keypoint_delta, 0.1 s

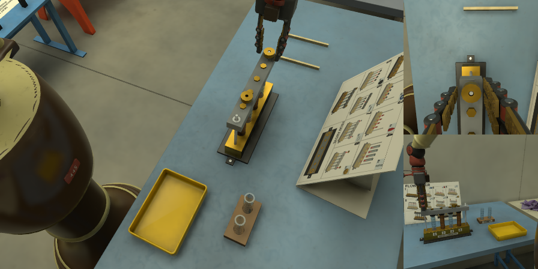R 146 637 655, 0 100 0, 91 0 -41, 42. Camera 1668, -6 86 52, 100 7 0

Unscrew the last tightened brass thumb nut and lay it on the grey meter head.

R500500500529500509469500492
